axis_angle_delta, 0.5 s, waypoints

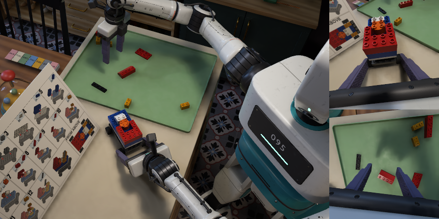R 262 -685 90, 9 -3 -100, -89 -44 -6, 72. L 372 -330 20, -1 -77 -64, -100 1 0, 89. Base. Camera 658 230 1110, -34 -48 -81, -85 52 5

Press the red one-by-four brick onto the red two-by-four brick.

right position: -3.5 -12.2 -1.9; rotation: -0.58 -0.10 0.81 11.4
left position: 0.0 0.0 0.0; rotation: 0.55 -0.75 0.38 0.1; gripper: 8.0
base: 0.0 0.0 0.0
